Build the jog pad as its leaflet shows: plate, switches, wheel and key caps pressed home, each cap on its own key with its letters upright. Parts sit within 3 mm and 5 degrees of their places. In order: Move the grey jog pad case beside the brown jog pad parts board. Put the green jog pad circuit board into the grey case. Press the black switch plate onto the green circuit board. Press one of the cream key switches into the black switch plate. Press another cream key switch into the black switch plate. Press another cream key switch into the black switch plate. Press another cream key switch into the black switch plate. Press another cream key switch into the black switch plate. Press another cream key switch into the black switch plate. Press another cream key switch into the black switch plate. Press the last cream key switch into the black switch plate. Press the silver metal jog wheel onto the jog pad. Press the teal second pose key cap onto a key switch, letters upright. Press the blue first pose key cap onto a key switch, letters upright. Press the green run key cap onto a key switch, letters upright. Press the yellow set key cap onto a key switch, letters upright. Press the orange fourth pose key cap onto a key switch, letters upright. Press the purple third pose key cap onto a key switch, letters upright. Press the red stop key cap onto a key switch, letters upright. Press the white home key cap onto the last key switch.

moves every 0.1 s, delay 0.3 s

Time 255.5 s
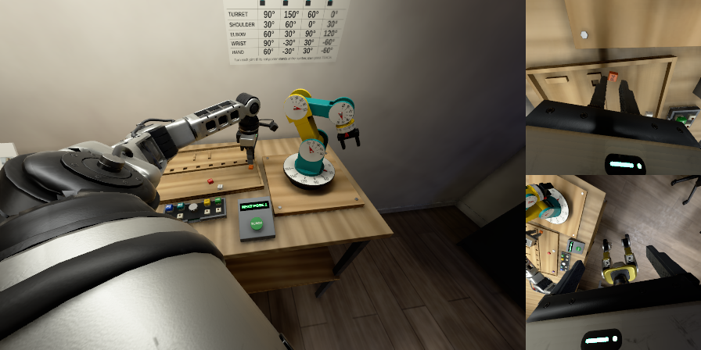C543 R573489288500600500571500430110e560466224 L491609387500600500488500401022e439557337 E545543

L500513500
L500510500
L500506500
L500504500
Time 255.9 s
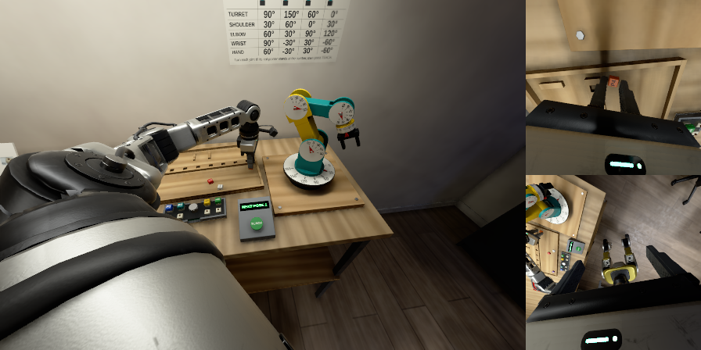C543 R573489288500600500571500430110e560466224 L491615387500600500488500401022e439559336 E545543

hold
hold
L500499500500500501487
hold
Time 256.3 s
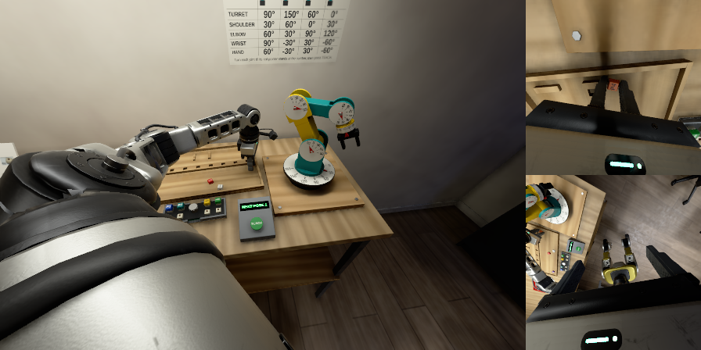C543 R573489288500600500571500430110e560466224 L491617387500600500488500401022e440560336 E545543

L500500500
hold
hold
hold
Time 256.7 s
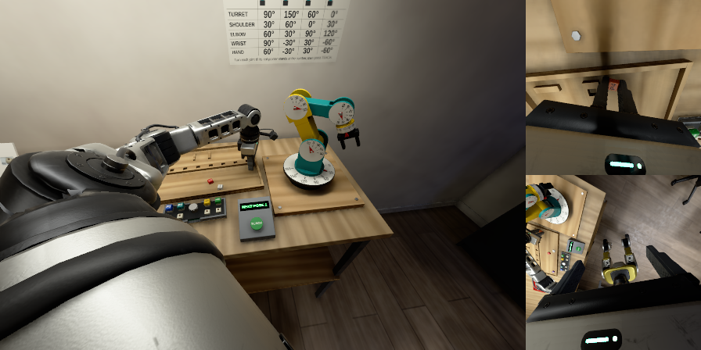C543 R573489288500600500571500430110e560466224 L491617387499600500488500401017e440560336 E545543

L500493501e497494501
L499486500
L497476496
L493471490500499499500
L484476481500497499500
L474487470500496500500
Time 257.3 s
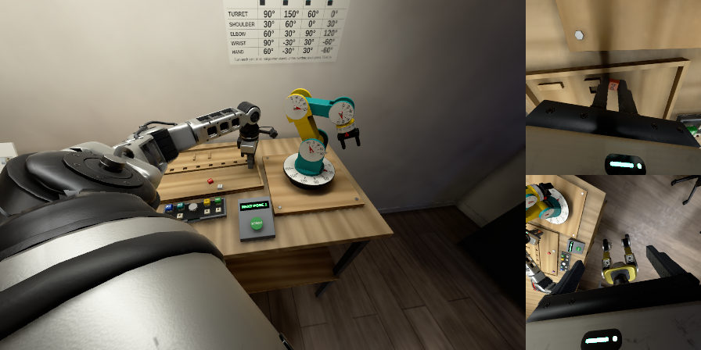C543 R573489288500600500571500430110e560466224 L490613387500600500488500401017e438557336 E545543

L466495460499494500500
L461499453499493500500
L459500450499493500500
L458500448499493500500e477413471
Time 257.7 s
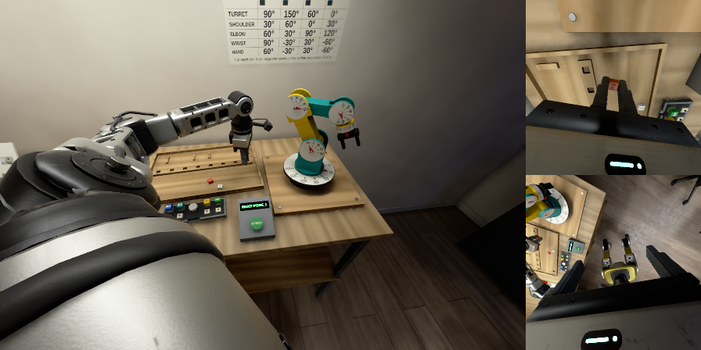C543 R573489288500600500571500430110e560466224 L482605377500600501492501400017e422545331 E545543

L457500448499492500500
L457500449499492499500
L457500449499492499500
L459500451499493500500
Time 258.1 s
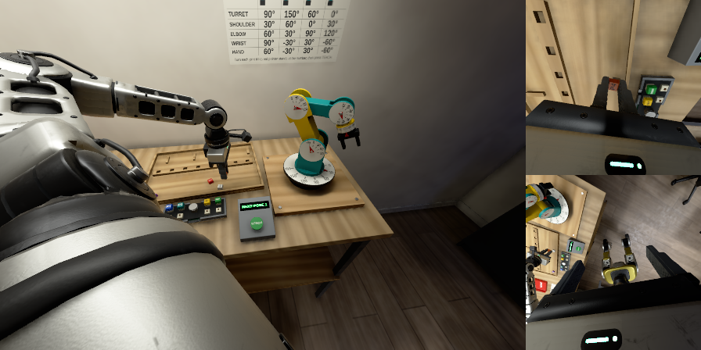C543 R573489288500600500571500430110e560466224 L467605359499600501501501400017e413519323 E545543

L465500457499494500500
L472501466499495500500
L481506478
L490511488500498501500
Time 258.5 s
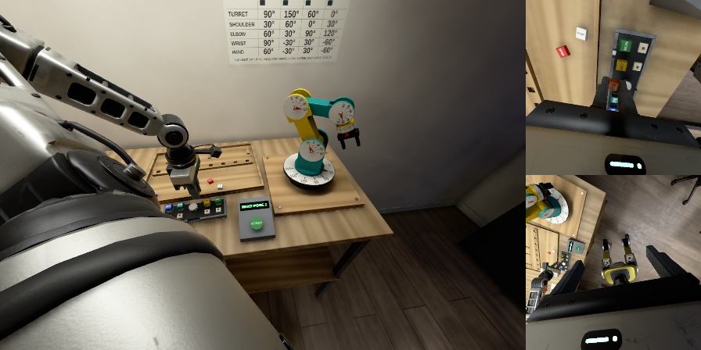C543 R573489288500600500571500430110e560466224 L449605338500600501512501401017e411496308 E545543

L496513495
L499511499
L499507500
hold
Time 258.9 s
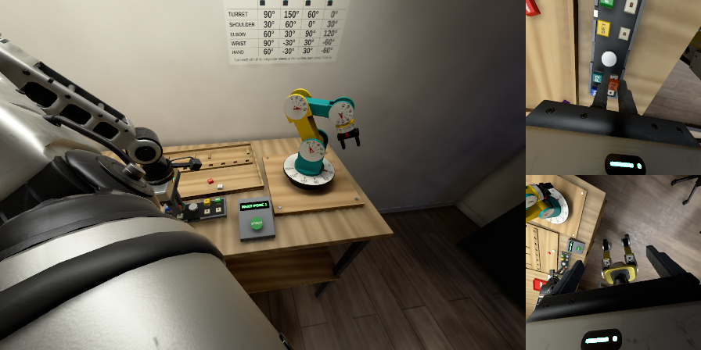C543 R573489288500600500571500430110e560466224 L441608327500600500518500402017e411491304 E545543

hold
hold
L501501501
L500503501
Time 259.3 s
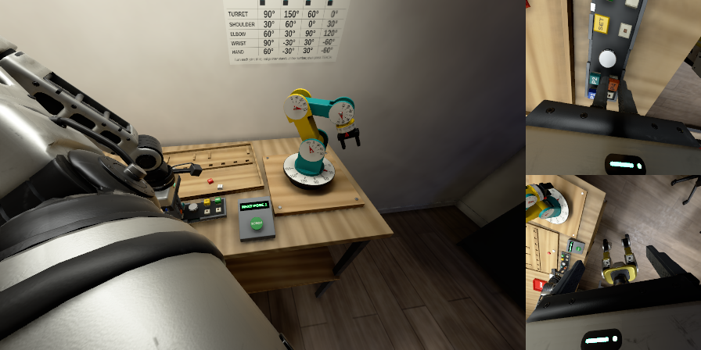C543 R573489288500600500571500430110e560466224 L440610327500600500518500402017e411493305 E545543

L500504501
L500504500
L500504500
L500504500
L500505500
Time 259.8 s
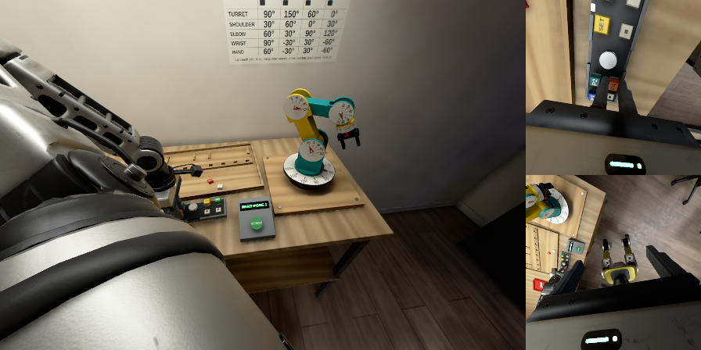C543 R573489288500600500571500430110e560466224 L441611327500600500518500402017e411494306 E545543

L500507500
L500509500
L500511501
hold
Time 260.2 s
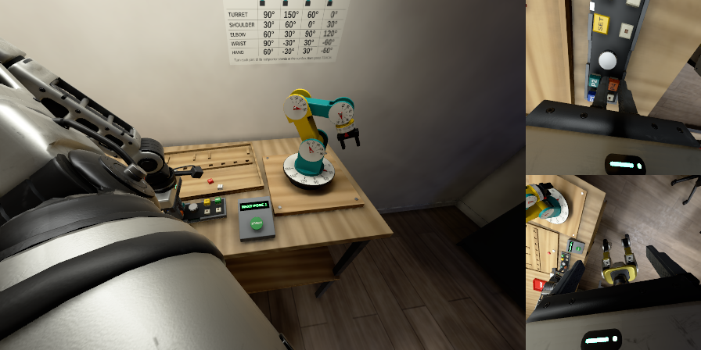C543 R573489288500600500571500430110e560466225 L440612327499600501518501402017e411495307 E545543

hold
L500504501
L500498500
L500497500
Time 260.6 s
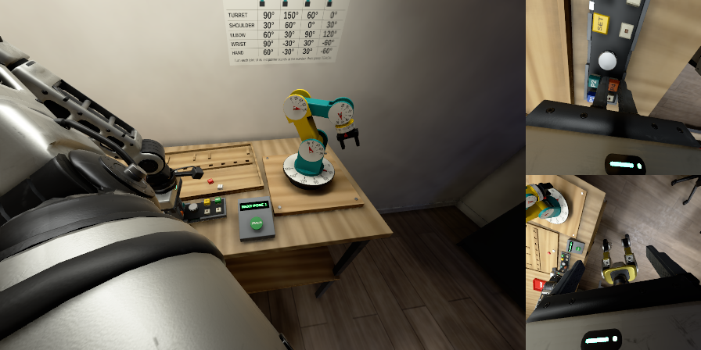C542 R573489288500600500571500430110e560466225 L440613327499600501518501402017e410495308 E545543

hold
L501497500
hold
hold
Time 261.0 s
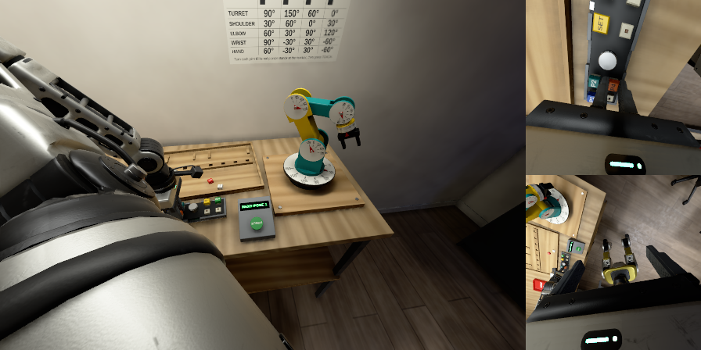C543 R573489288500600500571500430110e560466224 L440612327500600500518500402017e411494307 E545543

L500500500
hold
hold
hold
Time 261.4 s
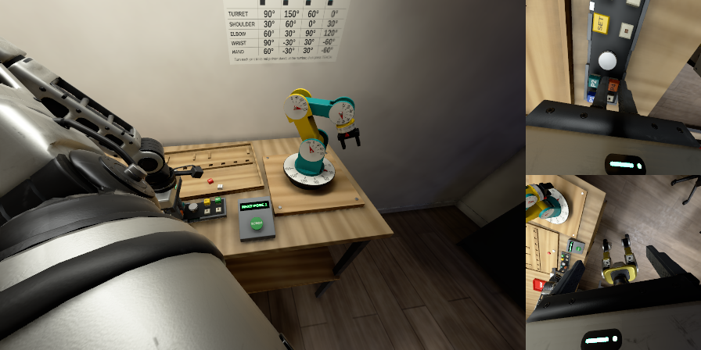C543 R573489288500600500571500430110e560466224 L440612327500600500518500402017e411495307 E545543

L500499500500500500510
L500499500500500500505
L500499500
hold
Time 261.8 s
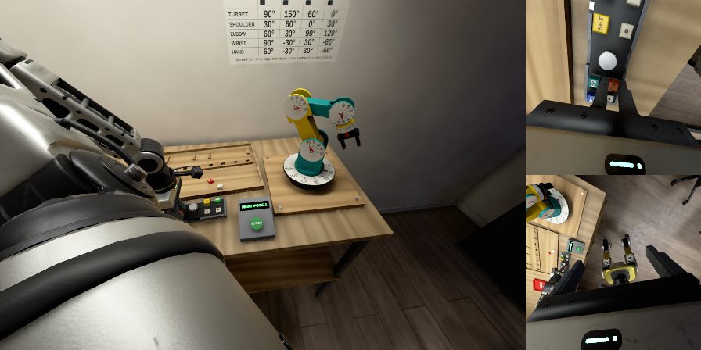C543 R573489288500600500571500430110e560466224 L440613327500600500518500402020e411495307 E545543

hold
L500494500
L500487500
L497483503500497500500
L492483506500492499506
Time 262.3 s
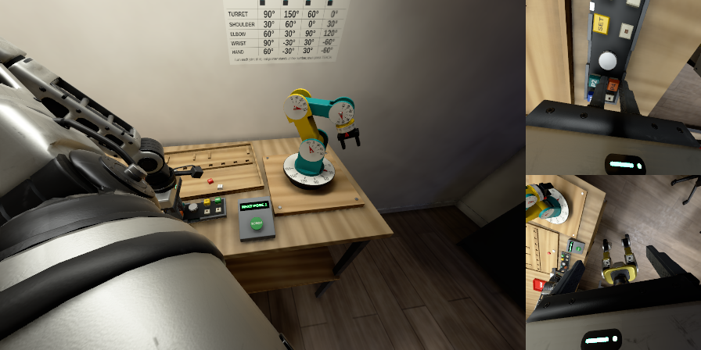C543 R573489288500600500571500430110e560466224 L440612327500600500518500402022e411494307 E545543

L481488513500482500500
L470495520500472500500
L460500527500463500500
L454501532500457500500
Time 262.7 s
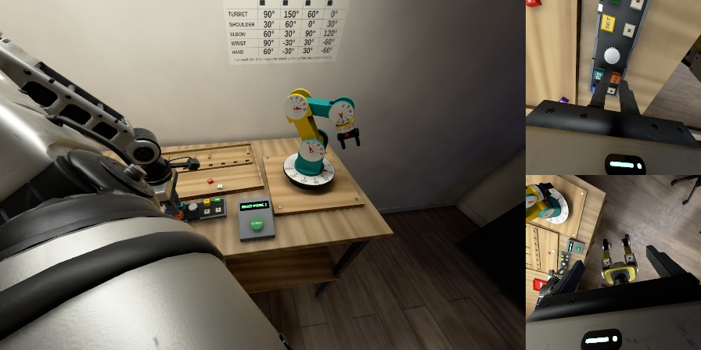C543 R573489288500600500571500430110e560466224 L439606328500600500523500403025e412489302 E545543

L454503532500457500500
L458506528500461500500
L469508521500470500500
L480509514500481500500
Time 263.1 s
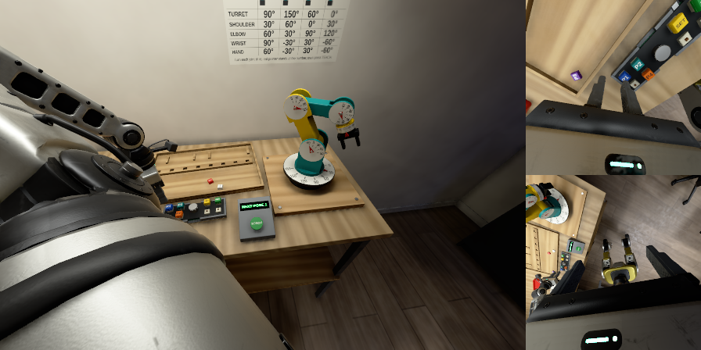C543 R573489288500600500571500430110e560466224 L423605339500600500568500426028e409491299 E545543

L490507507500491501500
L496503503500497501500
hold
hold
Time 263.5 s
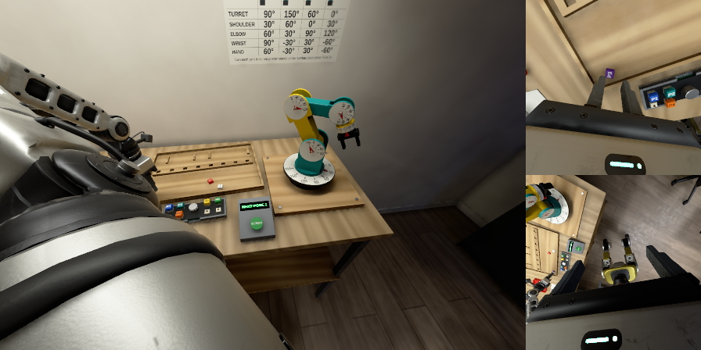C543 R573489288500600500571500430110e560466224 L410608348501600500593499463028e407497302 E545543

L501505499
L501510499501500500500
L501514499
L501515499
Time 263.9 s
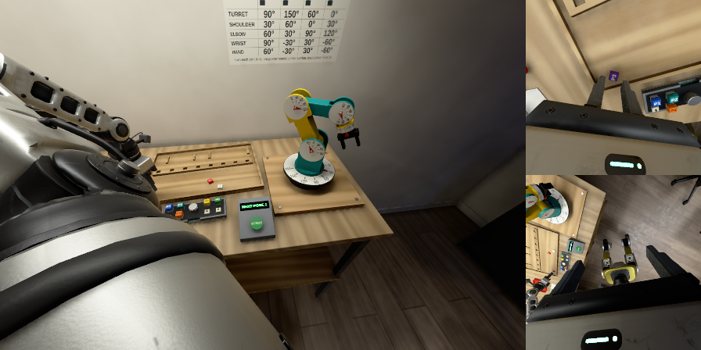C543 R573489288500600500571500430110e560466224 L409609349500600500594500466028e407498304 E545543

L500513500
L500510500
L500506500
L500504500
